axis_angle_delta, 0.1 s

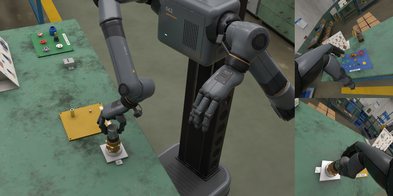R 497 29 120, 0 0 -100, 67 -74 0, 32, tips 16 22 123, 26 71 124, 6 71 124, -13 40 62. L 452 405 430, 0 0 -100, -100 0 0, 96, tips 17 13 122, 29 -106 123, 6 -107 125, -18 -107 121. Base. Camera 1122 857 1106, -54 -56 -63, -73 68 2

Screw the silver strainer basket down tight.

right position: 0.1 -0.1 -0.1; rotation: 0.00 0.00 -1.00 20.1; gripper: 1.8; thumb: 0.3 2.3 -0.6; index: -0.1 -1.2 -0.3; middle: 0.0 -1.0 -0.3; ring: 0.0 0.0 -0.2
left position: 0.0 0.0 0.0
base: 0.0 0.0 0.0
